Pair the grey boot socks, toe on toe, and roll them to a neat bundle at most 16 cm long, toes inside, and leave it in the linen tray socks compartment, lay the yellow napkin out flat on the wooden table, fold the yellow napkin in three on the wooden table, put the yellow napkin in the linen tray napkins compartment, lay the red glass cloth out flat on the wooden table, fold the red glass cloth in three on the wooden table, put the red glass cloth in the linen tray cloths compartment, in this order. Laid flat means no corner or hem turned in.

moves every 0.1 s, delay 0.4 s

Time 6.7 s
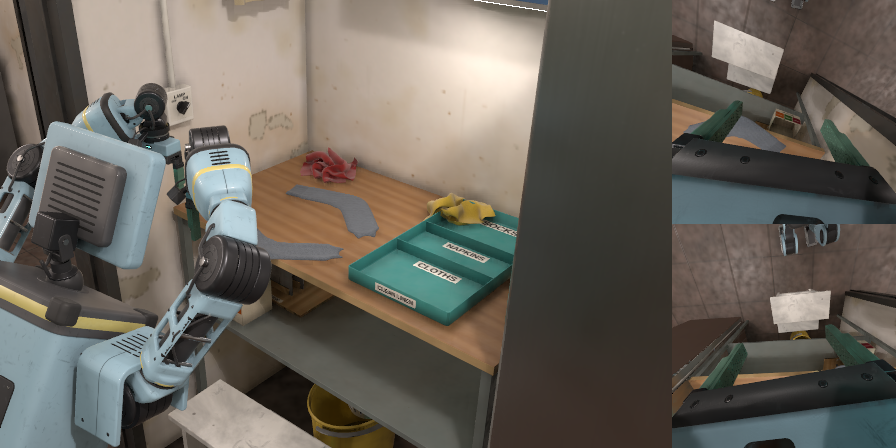C528 R437678564500600500416500554110e455648493 L391683641500600500416500554110e324664627

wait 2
R500501500 L500501500
Re501496499 Le498497502
Re502494498 Le497495502
Re502492498 Le496494503
Re502492498 Le496495503
Re502490498 Le496493503
Re503489498 L500501501e495492504
Re503487498 Le495490504
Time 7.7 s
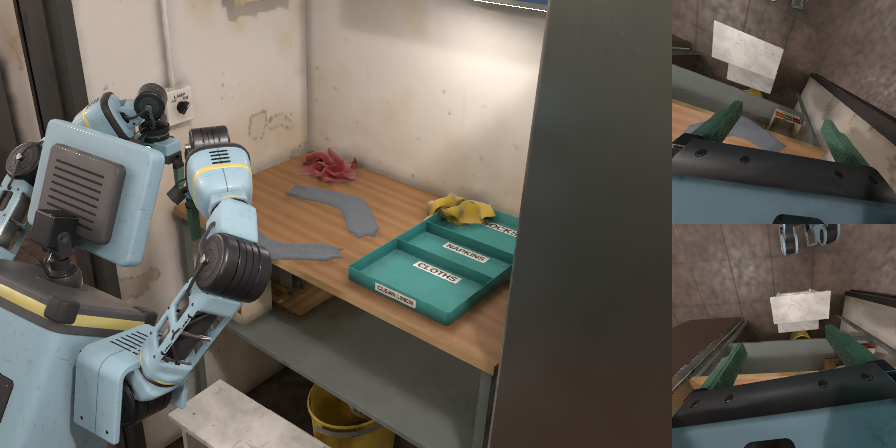C528 R437678564500600500416500554110e455646493 L391683641500600500416500554110e324663627

Re503486498 L500501500e495490504
R500501500e503486498 Le495489504
Re503485498 Le495489504
Re503484498 Le495488504
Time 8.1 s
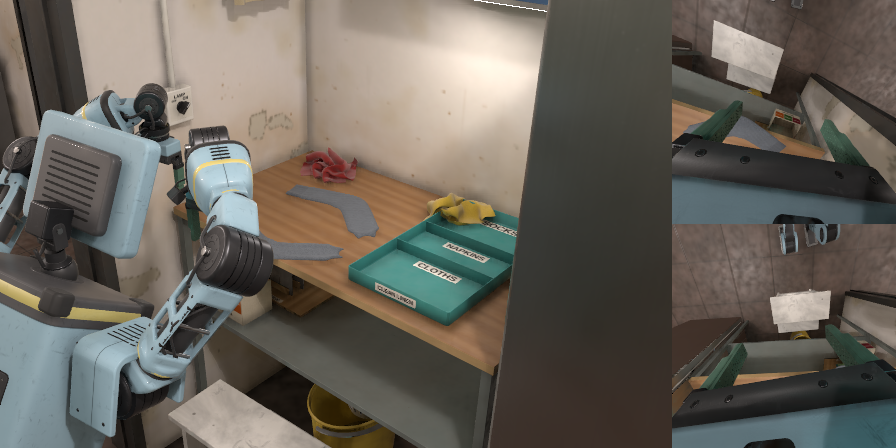C528 R437678564500600500416500554110e456642492 L391683641500600500416500554110e322660629

Re503484499 Le495487503
Re503484499 Le496488503
Re502484499 L500501500e496489503
Re502484500 Le496489503
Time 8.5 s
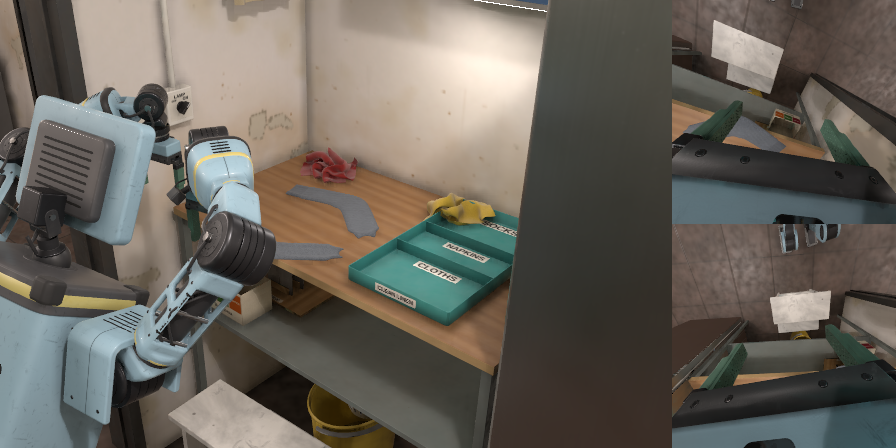C528 R437678564500600500416500554110e458636491 L391683642500600500416500554110e319655630

Re502484500 Le497488502
Re502483500 Le497488502
Re502482501 Le497487502
Re501481501 Le497486501
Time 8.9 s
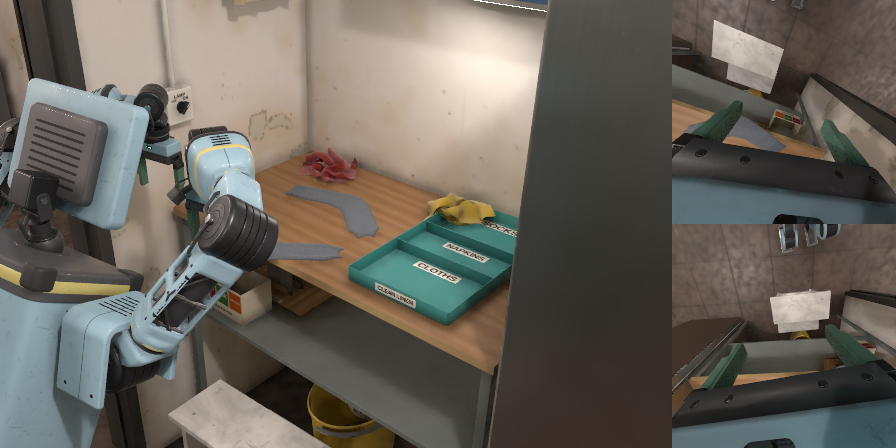C528 R437678564500600500416500554110e459629490 L391683641500600500416500554110e317650632

Re501481501 L500500500e497486500
Re500481502 Le498486500
Re500482502 Le498487499
Re500486502 L500500500e499490499
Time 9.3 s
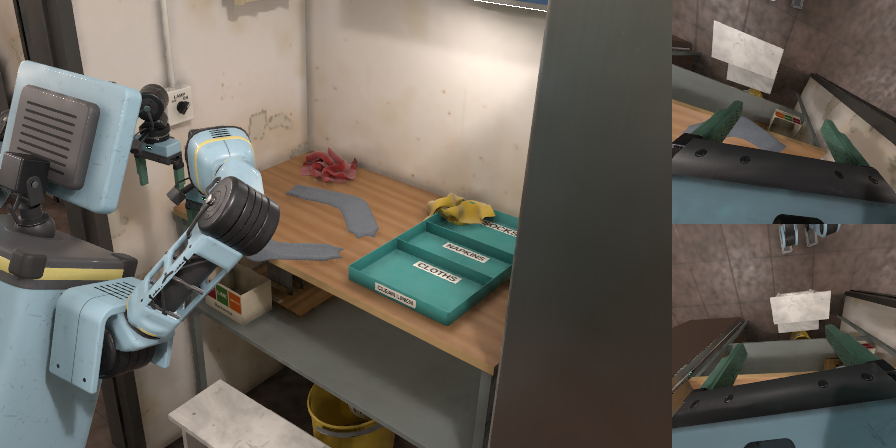C528 R437678564500600500416500554110e460621490 L391683641500600500416500554110e316644632

R500499500e499489501 L500499500e499492499
Re499491501 Le499493499
L500498500
R500499500e499495500 L500498500e499496499
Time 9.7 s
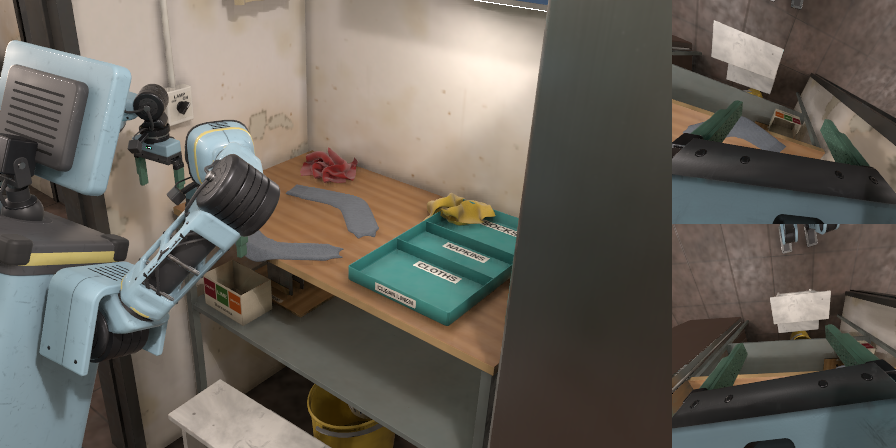C528 R437678564500600500416500554110e460613491 L391683641500600500416500554110e315638632

hold
hold
hold
hold
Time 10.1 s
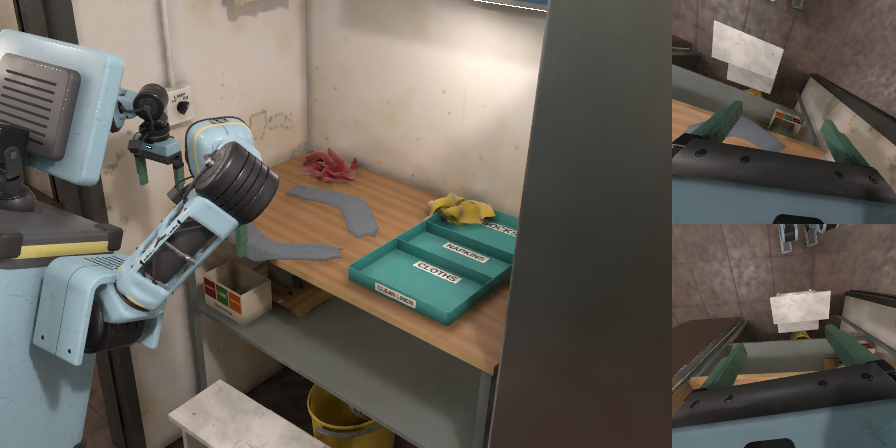C528 R437678564500600500416500554110e460609492 L391683641500600500416500554110e315635632

hold
R501498499
R504498498501502500500
R507497497501504500500
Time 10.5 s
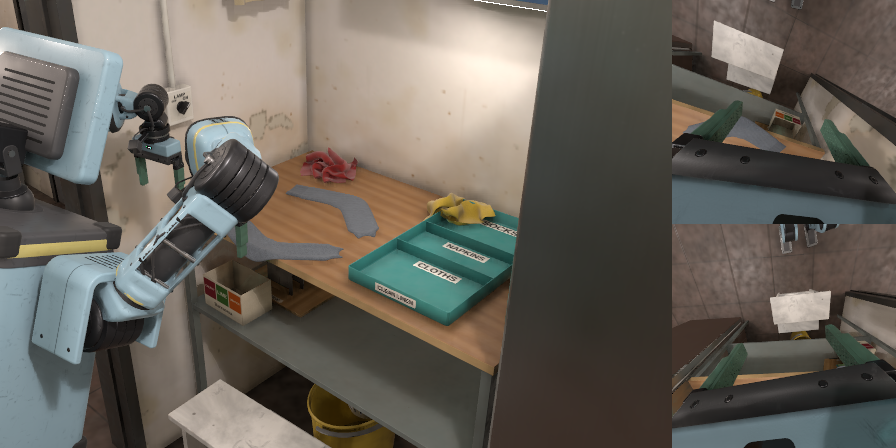C528 R437678564500600500416500554110e459608492 L391683641500600500416500554110e315635632

R511495495501505500500
R515493494502507500500
R518493492503509500500
R521493489503511501500e503504478
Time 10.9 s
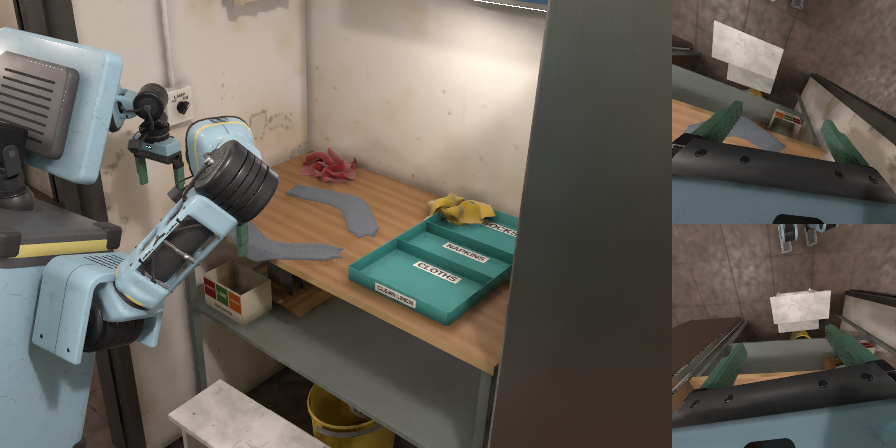C528 R438678564500600501416500555110e460608491 L391683641500600500416500554110e315635632

R523492486503512501500
R525492485504514501500
R526494483504515502500
R527495480504515504500e504516468
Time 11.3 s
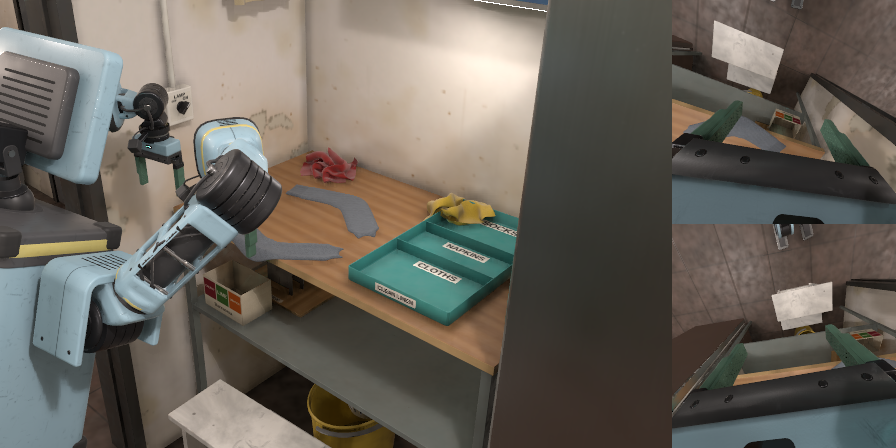C528 R444675561500600504423498563110e461610485 L391683641500600500416500554110e315635632

R527497478505516505500
R525500478505517506500
R524503478504516507500e506527470
R522507479504516508500 L500500500
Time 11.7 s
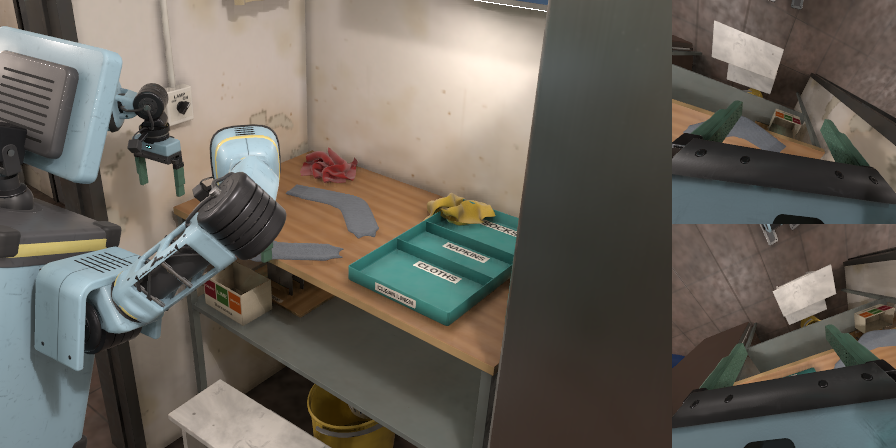C528 R455672555498600509437492578110e464615473 L391683641500600500416500554110e315635632

R519511481504515509500
R515514483504514511500
R511518487503513512500e509541483
R508521492502512512500
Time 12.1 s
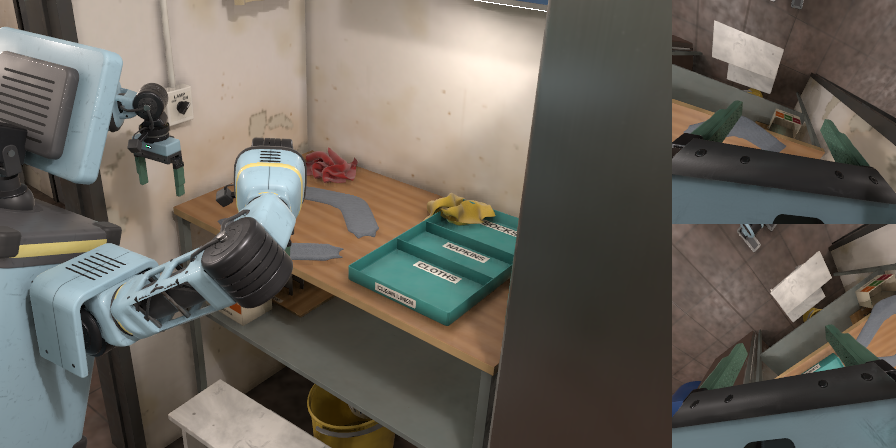C528 R465672546493598517457482588110e466626459 L391683641500600500416500554110e315635632

R505522497502511513500
R501524503501509514500e511547503
R498523510501507513500e512545510
R497522516500507513500e512543517
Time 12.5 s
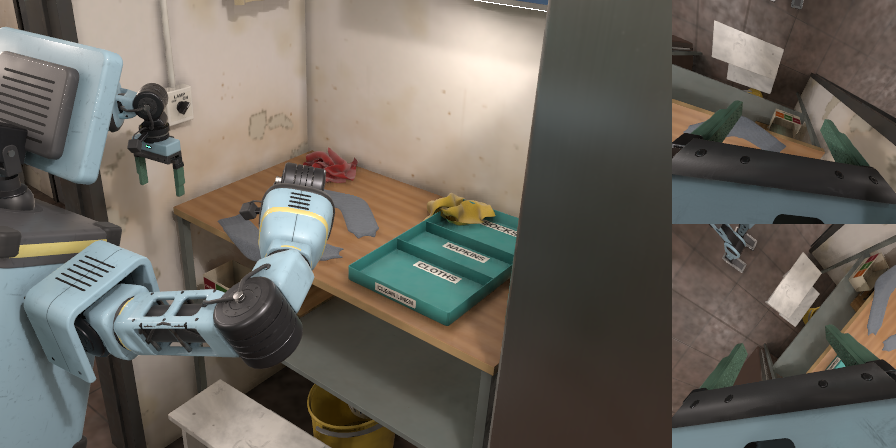C528 R472677538482595526481471594110e470644449 L391683641500600500416500554110e315635632

R496520521499506513500e512539523
R495519526497506512500e512534529
R493518531496505510500e511531535
R493513535495505509500e510524538
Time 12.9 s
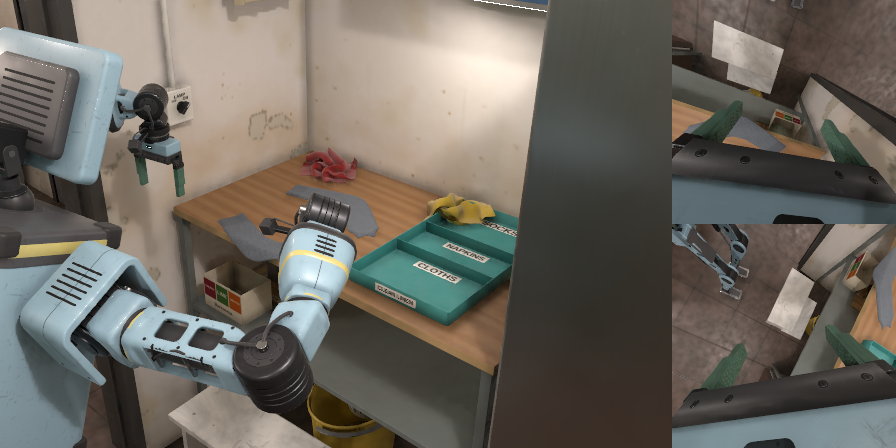C528 R474689539466588532504467594110e475663450 L391683641500600500416500554110e315635632

R491512537494505508500e509516540
R489512538493505506500e508512542
R489507539492504503500e506506543
R487505538491504502500e505500545
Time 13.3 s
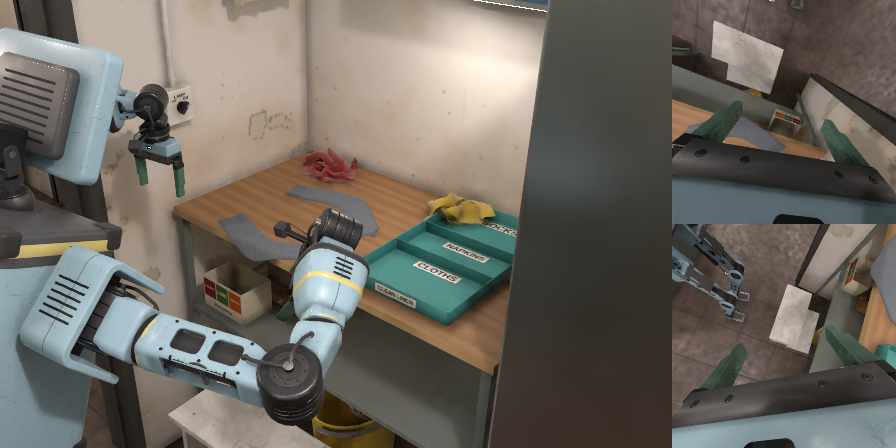C528 R471697550454582533518473594110e480679462 L391683641500600500416500554110e315635632

R485503537491503500500e503495544
R485502536491503497500e501491544
R485499534491503495500e499487542
R486498532491504494500e497483540
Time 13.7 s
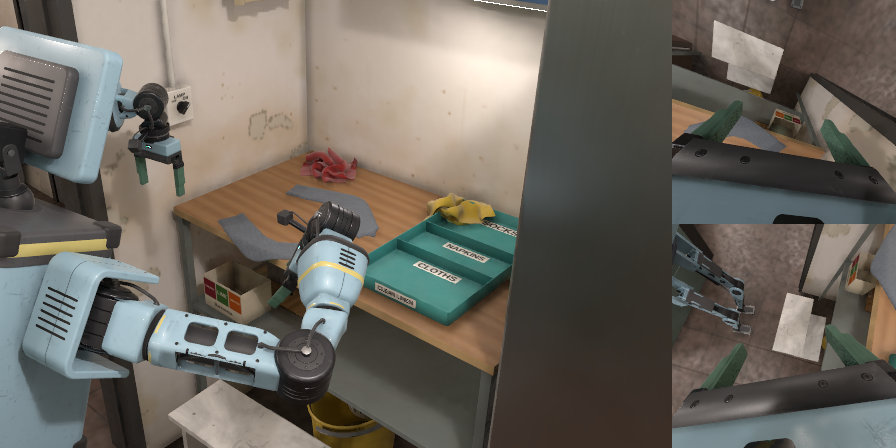C528 R467702567448581527527485595110e483684481 L391683641500600500416500554110e315635631

R487496529491504492500e496480538
R489495526492504491500e494478535
R490494524493504490500e493478532
R492491523494505489500e491475529
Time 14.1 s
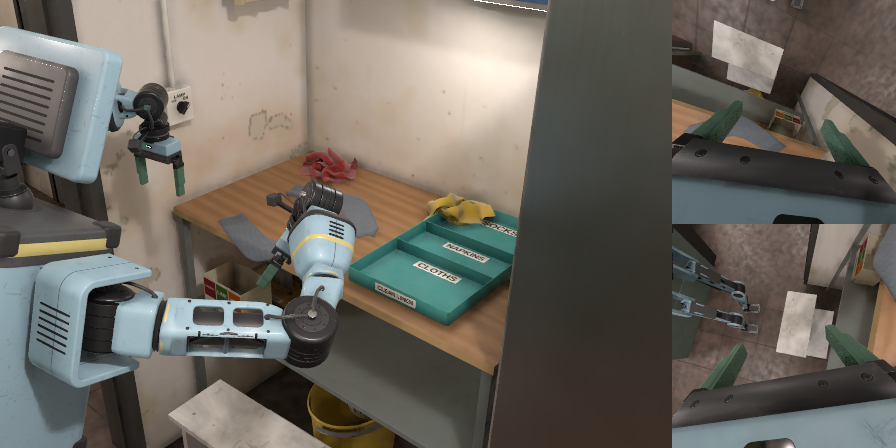C528 R461702581451585518530497595110e484681500 L391683641500600500416500554110e315635632

R494493519494505489500
R496490517496505489500e490476522
R497493515496505489500
R498490513497505489500e490477517
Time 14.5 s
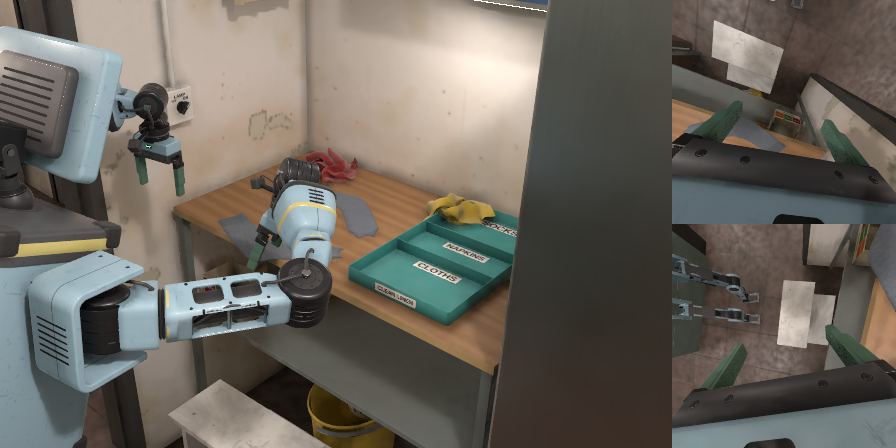C528 R455700594464593508537506593110e481671516 L391682641500600500416500554110e315634631

R499491511498505490500
R500491509498504491500e491482511
R501492508499503492500
R501493506499503494500
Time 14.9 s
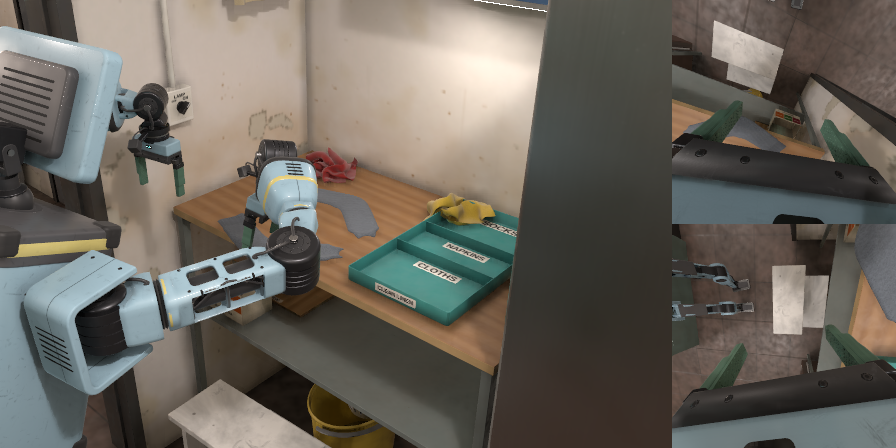C528 R453697601478598503544507589110e476662527 L391683641500600500416500554110e315635632

R501495504499503495500e494490505
R501496503500502496500
R500497502
hold
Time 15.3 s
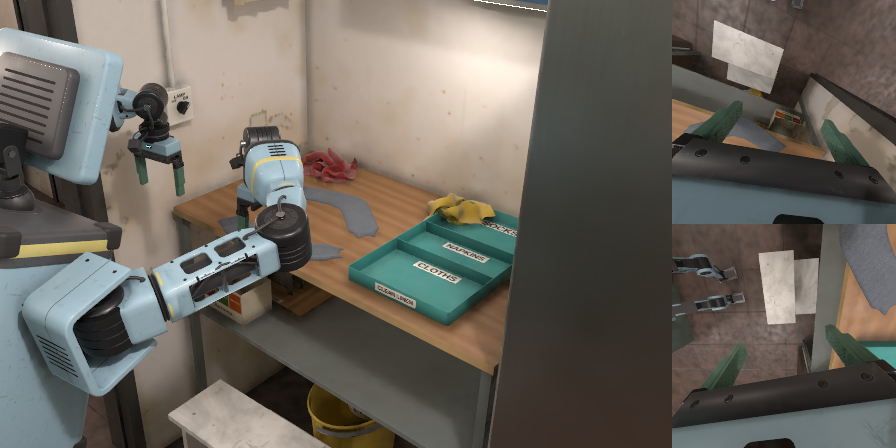C528 R453693606495600501551502586110e472654532 L391683641500600500416500554110e315635632

R500499501500500500500
hold
hold
hold
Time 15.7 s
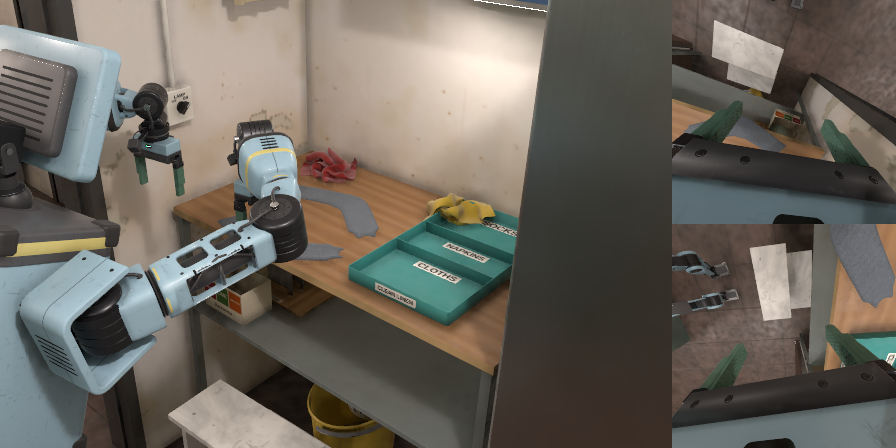C528 R453691608500600500554500584110e470651534 L391683641500600500416500554110e315634631

B508497497
B522490493
B535484488
B542481486
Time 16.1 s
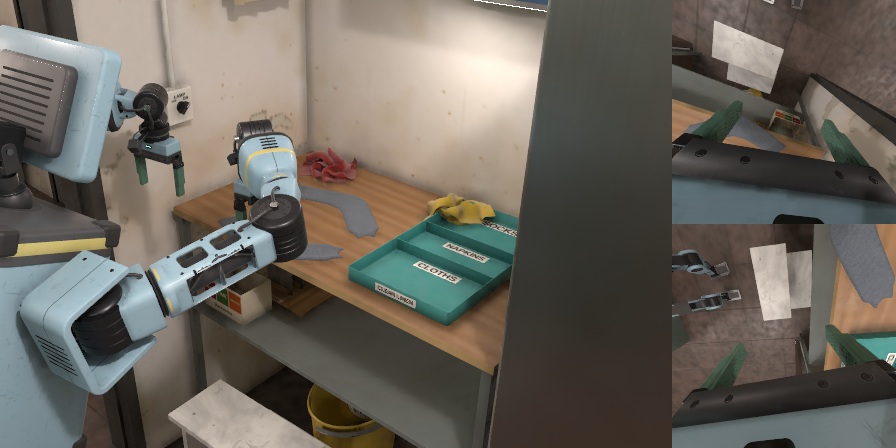C528 R453691608500600500554500584110e470651534 L391683641500600500416500554110e315634631

B542482486
B533485489
B518492493
hold
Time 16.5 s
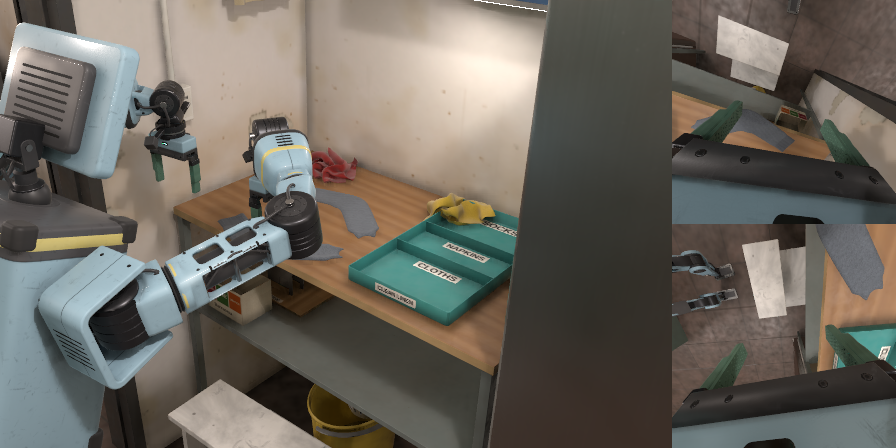C528 R461690610501600501555499583110e478651536 L400682645501600500417500555110e324634637

hold
B499500500
B502499499
B505498499
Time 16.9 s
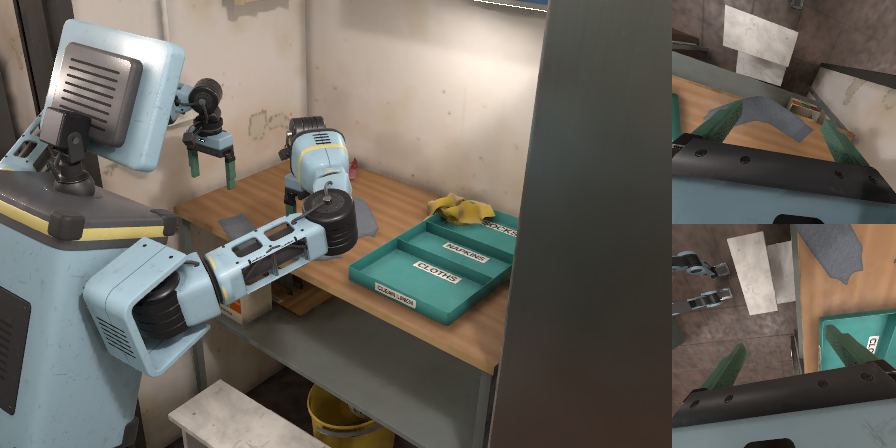C528 R480692616499600500558500581110e492651540 L420683653500600500419500558110e342634646

B506498499
B506497498
B506497498
R500500499 B507497498
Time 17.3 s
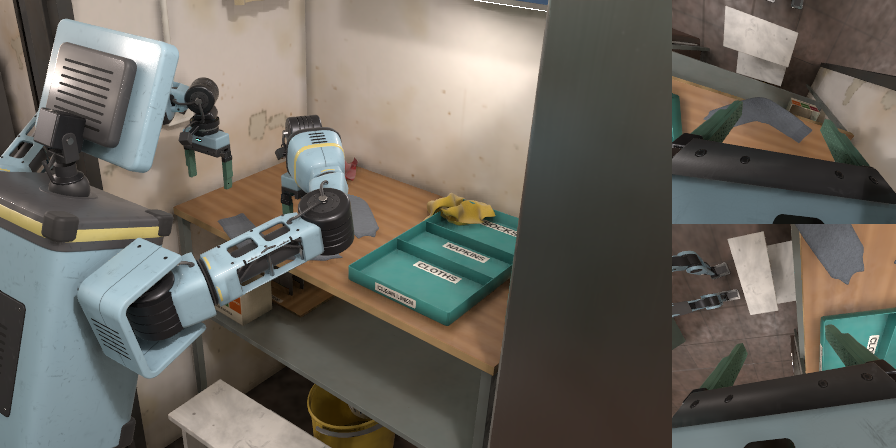C528 R479691615500600500558500581110e492651540 L419683652500600500419500558110e342634646

B508497497
B509496497
B509496497
B509496497
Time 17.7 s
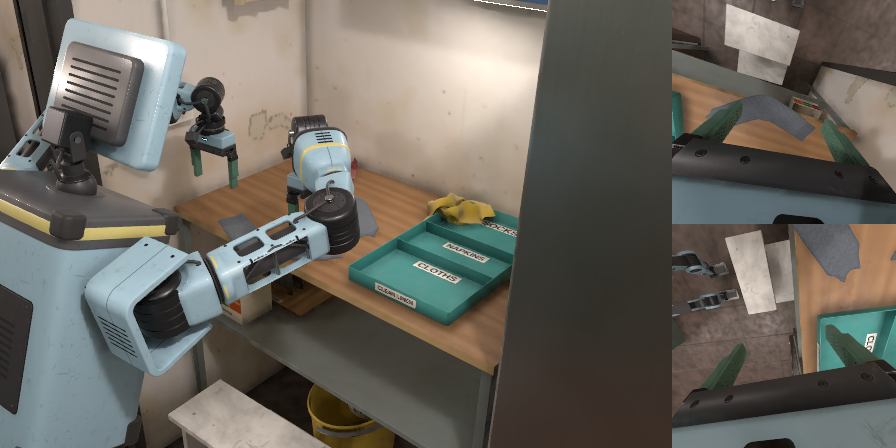C528 R482691616500600500559500581110e495651541 L422683653500600500419500559110e345634648

B509496497
B509496497
B510496496
B510496496
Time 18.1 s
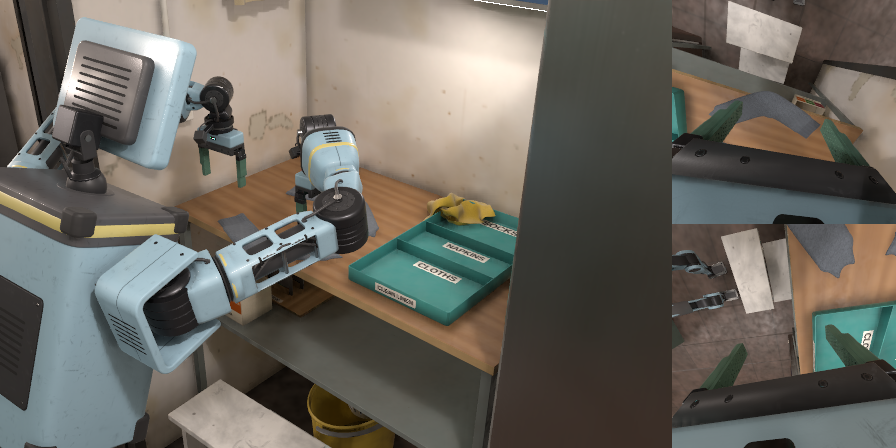C528 R487691617500600500560500580110e498651542 L427683655500600500420500560110e350634650

B510496497
B509496497
B509496497
B509496497
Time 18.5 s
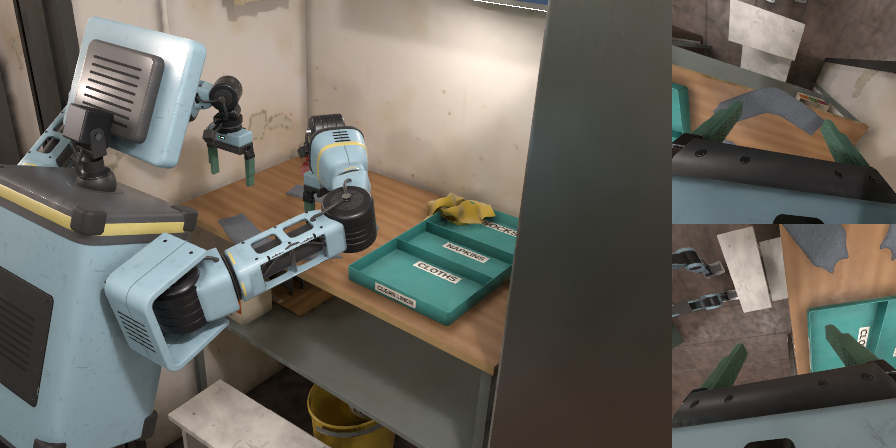C528 R491691618500600500561500580110e502651543 L432683656500600500420500560110e355634652

B509496497
B508496497
B507497497
B507497498
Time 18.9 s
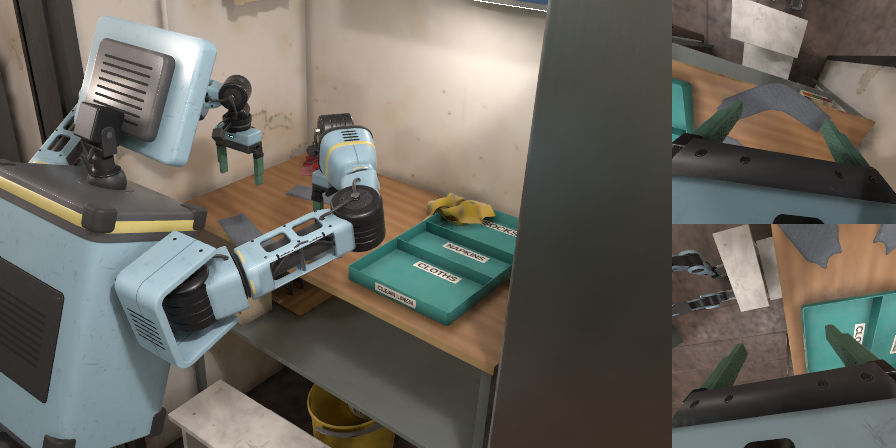C528 R496691619500600500561500579110e506651544 L437683658500600500421500561110e360634655

B506497498
B505498498
B504498498
B504498499
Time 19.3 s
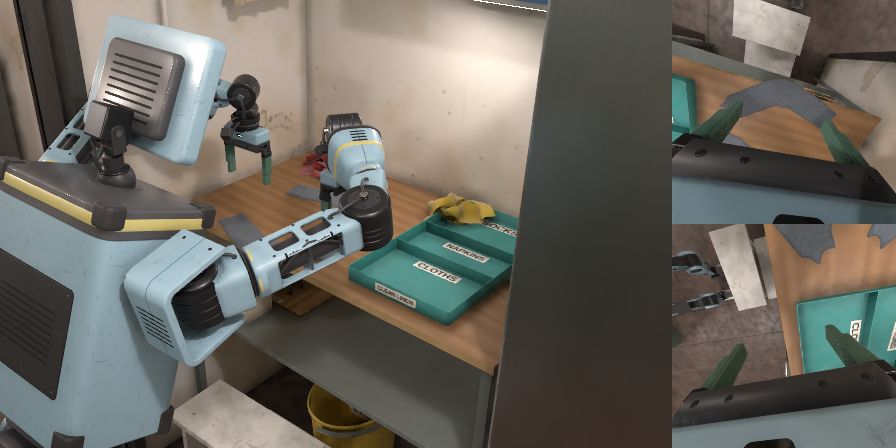C528 R500691620500600500562500579110e510651544 L441683659500600500421500562110e364634657

hold
B502500500
hold
hold
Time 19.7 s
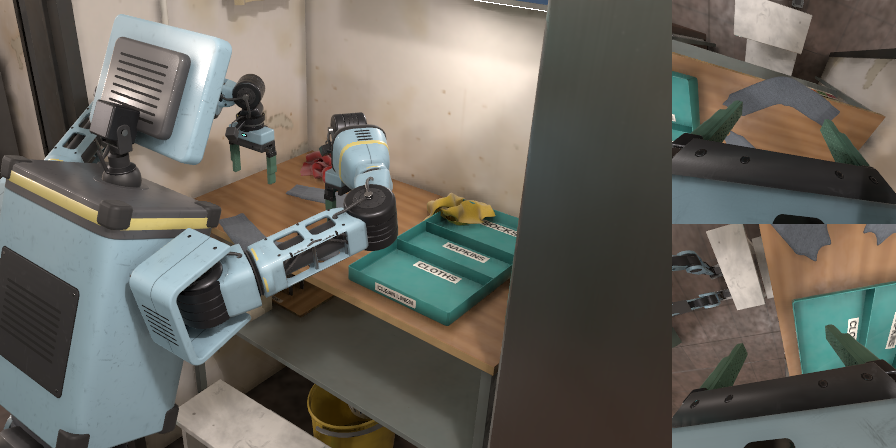C528 R503691620500600500562500578110e512651545 L445683660500600500422500562110e367634658

hold
hold
B501499499
B502499499
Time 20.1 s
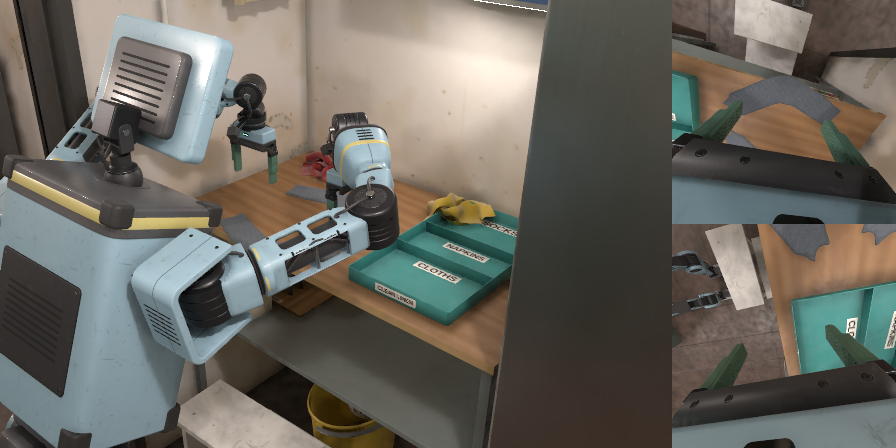C528 R503691621500600500562500578110e513651545 L445683661500600500422500562110e368634658

B502499499
B502499499
B503499499
B503499499
B503499499
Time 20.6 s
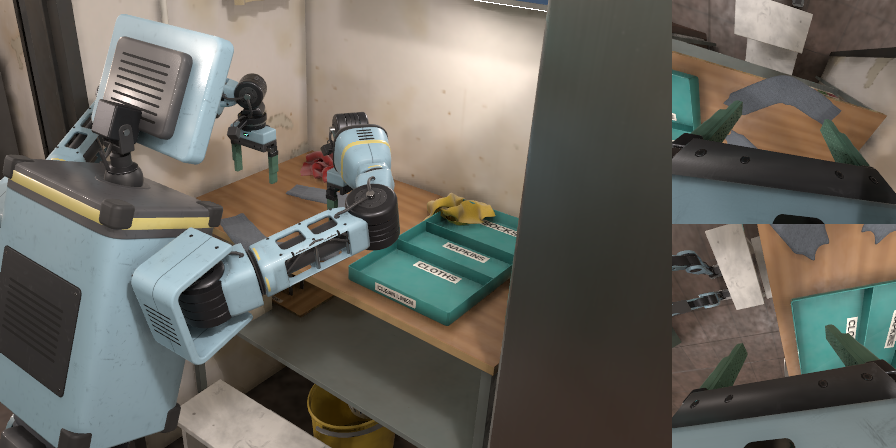C528 R504691620500600500562500578110e513651545 L445683660500600500422500562110e369634659

B503498499
B503498499
B503498499
B504499499
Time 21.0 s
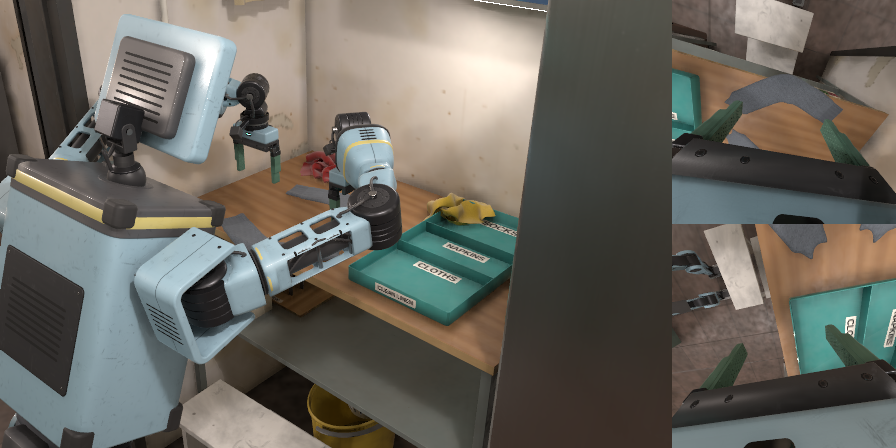C528 R505691621500600500563500578110e514651545 L447683661500600500422500563110e370634659

B505499499
B505498498
B504498498
B504498498
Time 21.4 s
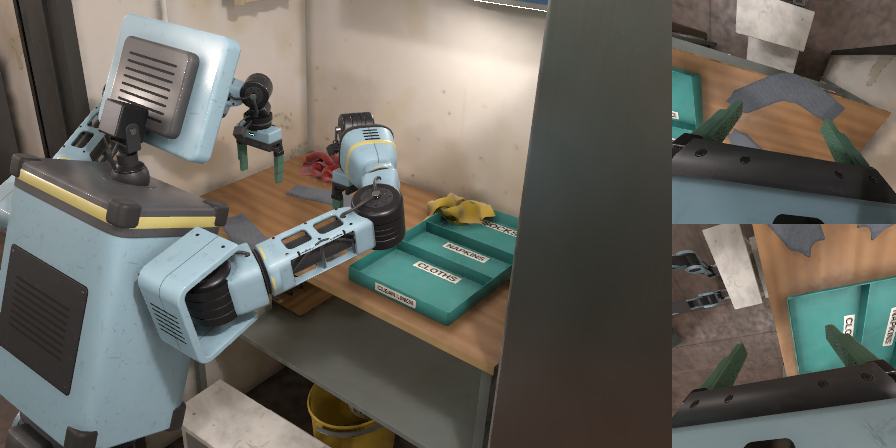C528 R507691621500600500563500578110e516651546 L449683661500600500422500563110e372634660

B505498499
B500500500
hold
hold
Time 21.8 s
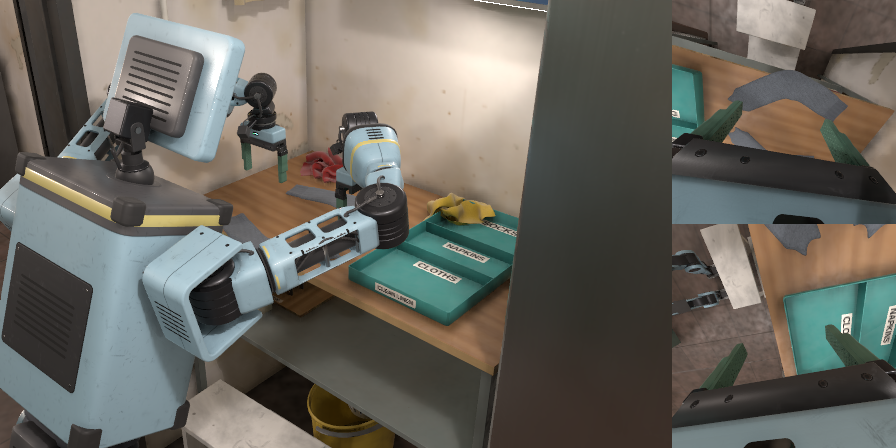C528 R509691622500600500563500577110e518651546 L451683662500600500423500563110e374634661

hold
hold
hold
hold
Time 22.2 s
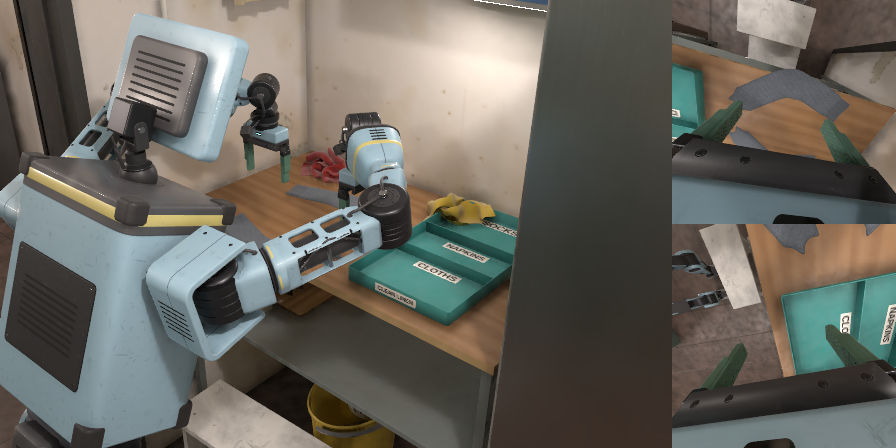C528 R510691622500600500563500577110e518651546 L452683662500600500423500563110e375634661

hold
hold
hold
hold
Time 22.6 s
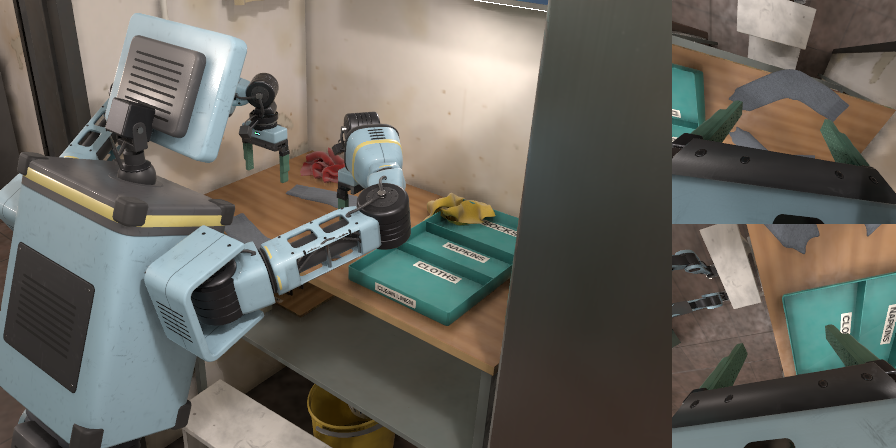C528 R510691622500600500563500577110e518651546 L452683662500600500423500563110e375634661

hold
hold
hold
hold
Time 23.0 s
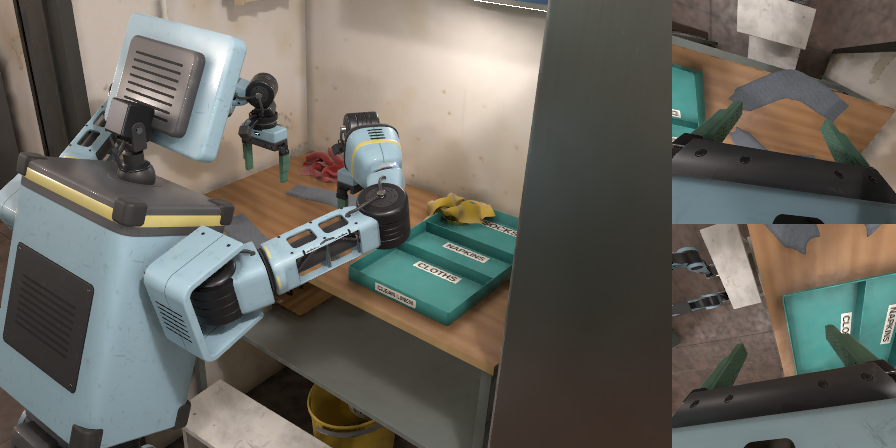C528 R510691621500600500563500577110e518651546 L452683662500600500423500563110e375634661

hold
B499500500
B497501501
B495502502
B495502502
B500500500
R501506500e501508502 L501506500e502512504
R503516502499500501500e504523504 L503516502499500501500e504531511
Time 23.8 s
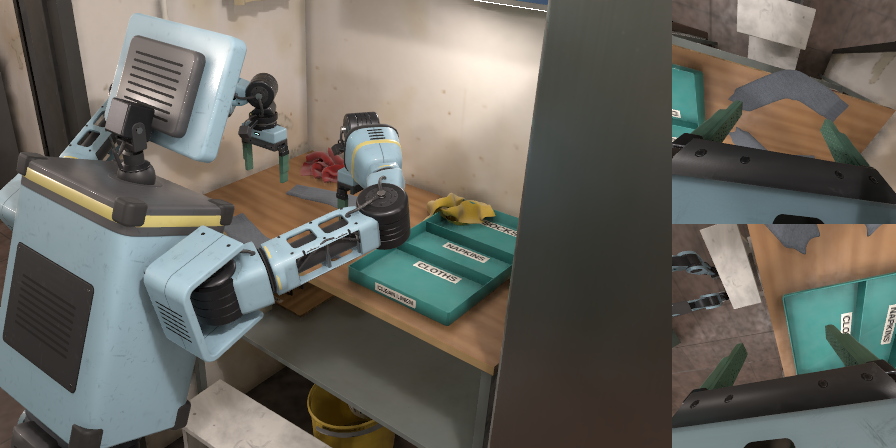C528 R510691621500600500563500577110e518651546 L452683662500600500423500563110e374634661

R502525501e507534506 L501525502e505545514
R498526500e507538505 L498526500e505549514
R499519499e506532503 L499520499e504540510
R500519499e505529503 L500519500e504535508
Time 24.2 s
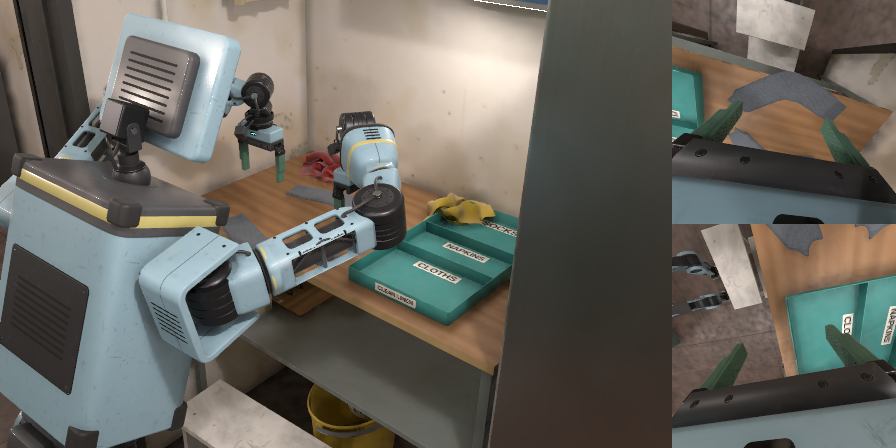C528 R508691621500600501563499578110e517652546 L450682661501600500423500563110e374636661

R501520500e504529503 L500520500e504535507
R500516500e503524503 L500515500e504529505
R500513500e503522503 L500513500e504527504
R500510500e502522504 L500511499e505528503
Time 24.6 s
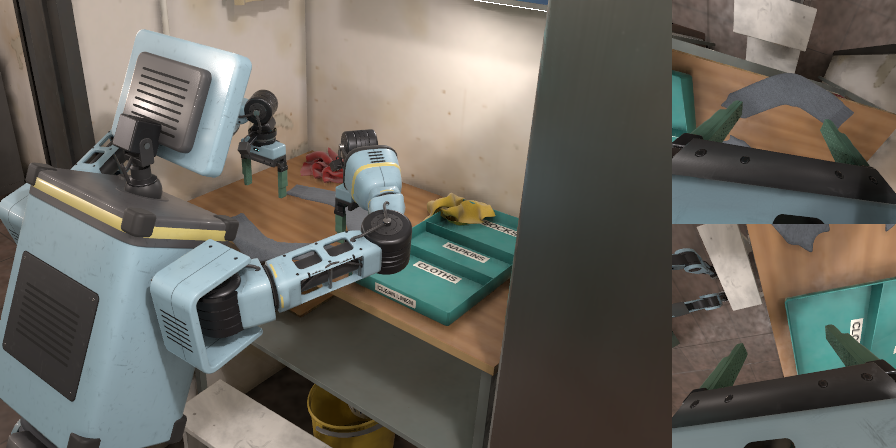C528 R508702621499600499563501578110e520667548 L451694662500600499422500563110e376655667

R499504500501500499500e501516504 L500505499501500500500e505521502
hold
hold
hold
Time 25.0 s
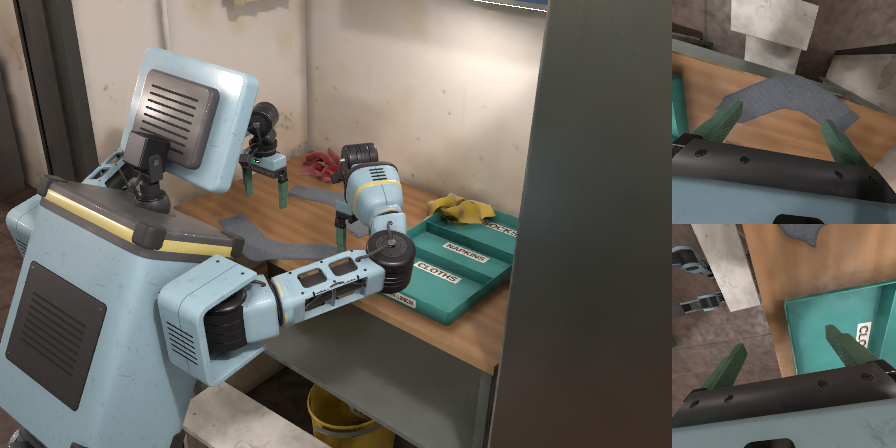C528 R509709621499600499563501577110e522679549 L451701662500600499422500563110e377669670

L500501500
hold
R499501502 L498501502500498500500
R498502505500501501493e498497503 L497503505500495500493e494498501
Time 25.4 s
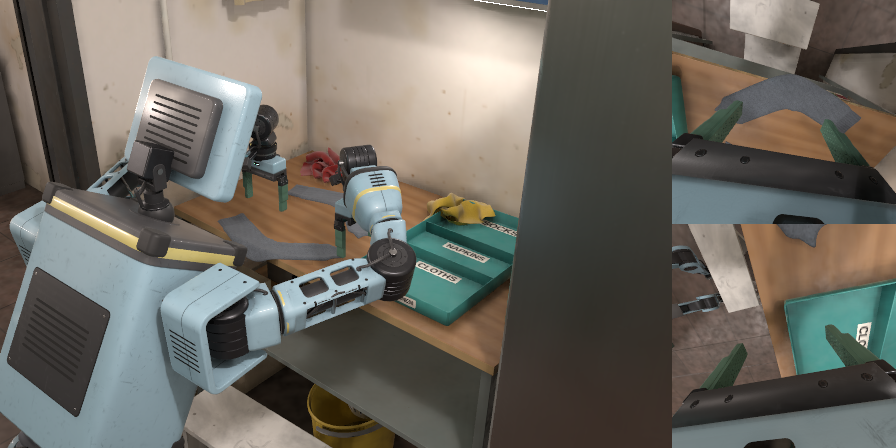C528 R508710621500600501563499577110e522683550 L451702662500600500422500563110e379674670

R496504509e497493504 L495506509500492500500e490495502
R494505513501501501492e496490506 L494508512500489500490e487494503
R492506515502502502500e495491507 L491509515500486500500e485492503
R492505517502502502494e495490508 L491508517500485500494e484492503
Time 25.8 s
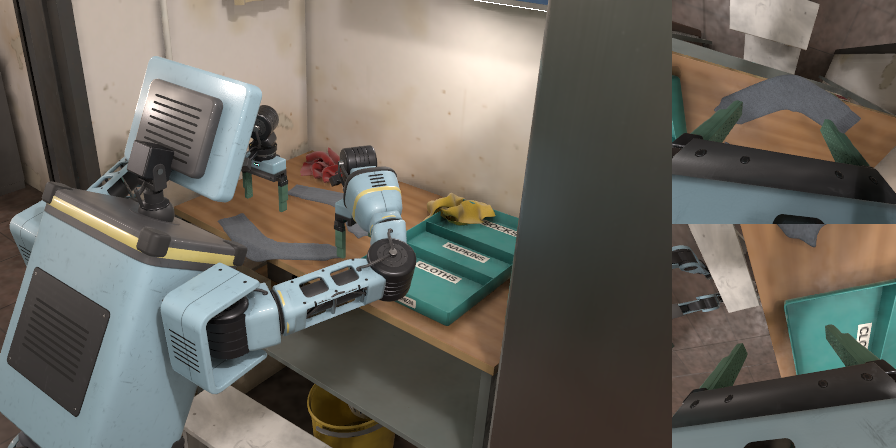C528 R508711622500600501563499577110e522683550 L450703662500600500422500562110e378674670

R492507517502502502500 L490510517499484500500
R492507518502502502494 L491509517500484500495
R493506518502502502500 L491509518500484500500
R492506517501502501495 L491510518500484500494e488502503
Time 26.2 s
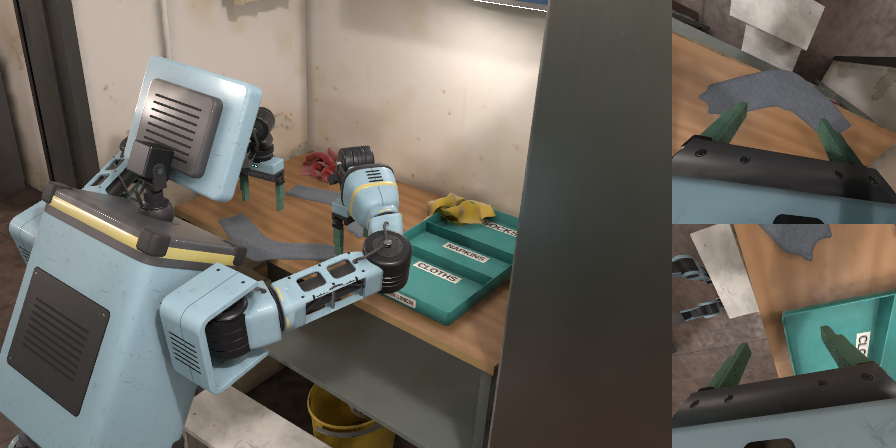C528 R506713627498600502565500576098e520679553 L448706667500600500413500549098e373671671

R492506517501502501500 L490510518500484500500
R491507517502502502494 L490509517500484500495
R492507517502502502500 L490510517500484500500
R492506517502502501495 L491509517500484500494
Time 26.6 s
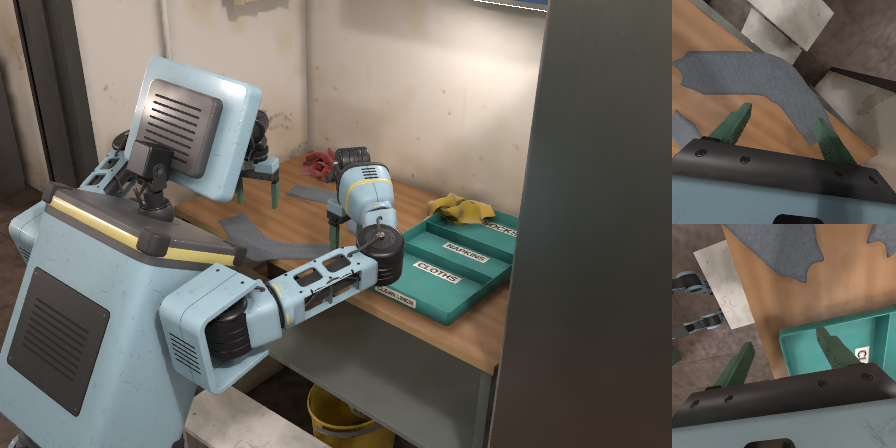C528 R502716634495600504567500574086e517679558 L443710674500600500404500527087e368672673

R492506518502502501500 L491509517500484500500
R492506517502502502494 L491510517500484500494
R492506517502502502500 L490510518500484500500
R492506517502502502494 L490509518500484500495
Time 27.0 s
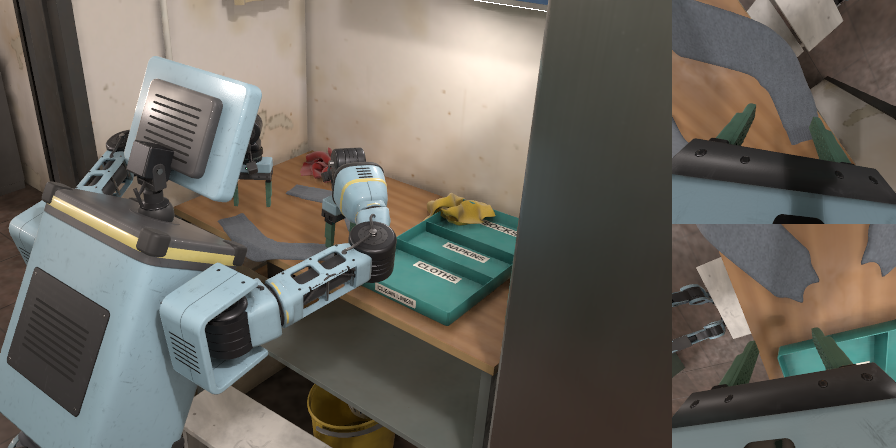C528 R499719642493600506570500572075e513680564 L439714682500600500400500502076e364673674

R491507517502502502500 L490509517500484500500
R492506518502502501495 L491510517500484500494
R492506518501502501500 L491510517500484500500
R492506517501502502495 L491509517501485500496
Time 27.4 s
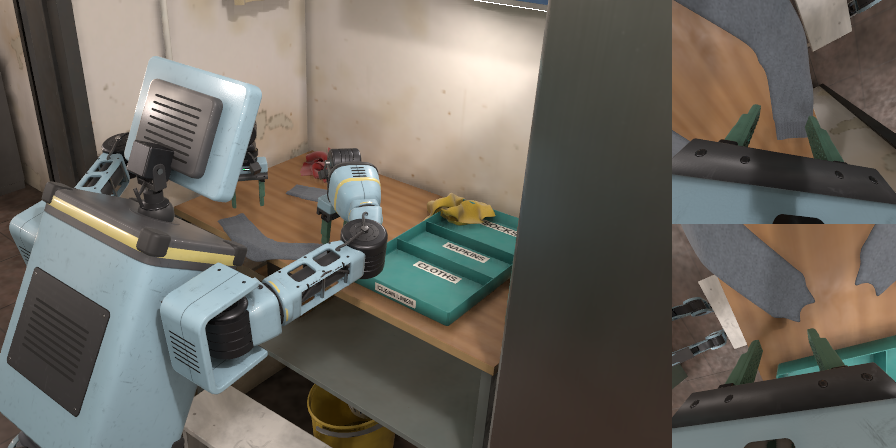C528 R495721649491599509572500570064e509682569 L435718690500600499403500478064e360676675

R492505516502502502500 L492508516501486500500
R493504515502502501500 L493508515500487500497
R495504512 L494507511500489500500
R496504509501501500500 L495505508500492500500
